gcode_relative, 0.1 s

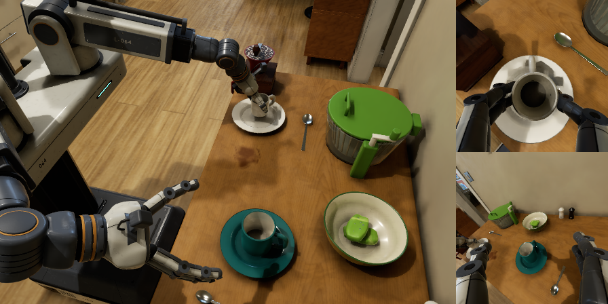R 577 -284 320, 73 52 -44, 46 -85 -24, 126, tips 0 -75 146, 12 74 147, -12 74 147. L 570 344 73, 37 30 -88, 62 -78 0, 51, tips 0 39 145, 12 -30 146, -12 -30 146. Camera 685 -513 781, -17 64 -75, 97 25 0

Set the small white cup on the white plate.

T2 G91 G1 X-0.2 Y0.2 Z-6.0 A0.0 B0.0 C0.0 S36.9
